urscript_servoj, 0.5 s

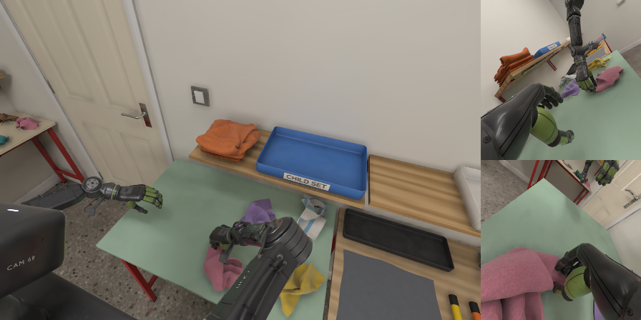R joints 92 17 -145 82 14 14 72, 469 -49 17, 1 3 -100, 19 98 3, 22, tips 15 26 124, 21 62 126, 4 64 125, -12 61 122, -28 65 109. L joints 25 66 -39 98 132 -43 -78, 453 234 158, 21 -45 -87, -36 79 -50, 60, tips 15 -9 124, 21 -84 125, 4 -84 125, -12 -85 121, -27 -87 109. Torso joints 450. Base. Camera 65 -306 923, 69 28 -67, 38 -92 0
servoj([1.6020, 0.2996, -2.5296, 1.4293, 0.2424, 0.2410, 1.2610]) # right
rq_move(197) # right
set_thumb([0.015, 0.026, 0.124]) # right
set_index([0.021, 0.062, 0.126]) # right
set_middle([0.004, 0.064, 0.125]) # right
set_ring([-0.012, 0.061, 0.122]) # right
set_little([-0.028, 0.065, 0.109]) # right
servoj([0.4347, 1.1535, -0.6868, 1.7099, 2.3034, -0.7550, -1.3630]) # left
rq_move(95) # left
set_thumb([0.015, -0.009, 0.124]) # left
set_index([0.021, -0.084, 0.125]) # left
set_middle([0.004, -0.084, 0.125]) # left
set_ring([-0.012, -0.085, 0.121]) # left
set_little([-0.027, -0.087, 0.109]) # left
set_torso([0.450])
set_base([0.000, 0.000, 0.0000])

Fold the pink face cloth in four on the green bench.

servoj([1.5945, 0.3037, -2.5257, 1.4264, 0.2406, 0.2412, 1.2557]) # right
rq_move(245) # right
set_thumb([0.015, 0.035, 0.125]) # right
set_index([0.021, 0.051, 0.126]) # right
set_middle([0.004, 0.054, 0.125]) # right
set_ring([-0.012, 0.050, 0.122]) # right
set_little([-0.028, 0.056, 0.109]) # right
rq_move(96) # left
set_ring([-0.013, -0.085, 0.121]) # left
set_little([-0.028, -0.087, 0.109]) # left
set_base([0.000, 0.000, -0.0001])
